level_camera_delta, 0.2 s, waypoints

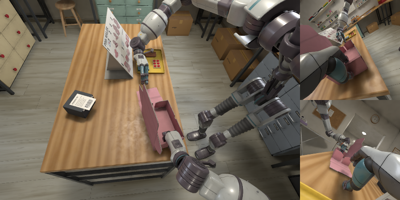R 6 707 632, 9 76 -65, 10 -65 -75, 80, tips 24 14 153, 29 124 155, 6 106 154. L 141 715 228, -6 98 19, 30 20 -93, 4, tips 22 -47 152, 30 -71 154, 6 -71 154. Base. Camera 1574, 5 83 56, 100 -6 0

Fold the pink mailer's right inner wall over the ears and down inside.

R501504498497500500496t497502500i500504498m500495500 L499500500500500500496t502480493i499515494m501508496 B500500500
